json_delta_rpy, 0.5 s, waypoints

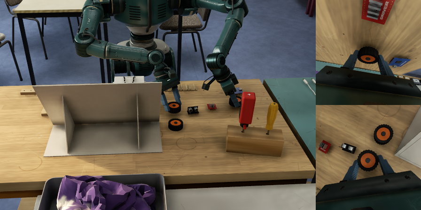R 557 5 40, 42 23 -88, 49 -87 1, 56. L 566 275 31, 9 46 -88, -98 18 0, 56. Base. Camera 1770 -355 844, -82 20 -54, 24 97 0

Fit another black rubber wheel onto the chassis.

{"right": {"position": {"x": -13.8, "y": -17.0, "z": 60.1}, "rotation": {"roll": -0.9, "pitch": 3.3, "yaw": -5.1}, "grip": 0.42}, "left": {"position": {"x": -2.1, "y": -3.7, "z": 34.1}, "grip": 0.42}, "base": {"forward": 0.1, "left": 0.0, "turn_left": 0.0}}
